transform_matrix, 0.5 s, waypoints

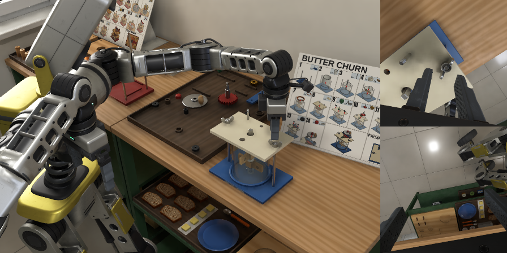R 249 -198 332, 0 0 -100, -91 41 0, 110. L 565 207 216, 0 0 -100, 26 -96 0, 32. Base. Camera 756 -806 970, -33 75 -58, 93 35 -7
right matrix: -0.407 -0.913 -0.001 0.249 -0.913 0.407 -0.002 -0.198 0.002 0.000 -1.000 0.332; gripper: 0.110
left matrix: 0.965 0.264 0.002 0.565 0.264 -0.965 0.001 0.207 0.002 0.000 -1.000 0.216; gripper: 0.032
base: 0.000 0.000 0.000

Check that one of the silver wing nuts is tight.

right matrix: -0.408 -0.913 -0.002 0.249 -0.913 0.408 -0.003 -0.198 0.003 0.000 -1.000 0.332
left matrix: 0.667 0.745 0.001 0.536 0.745 -0.667 -0.002 0.220 0.000 0.002 -1.000 0.227
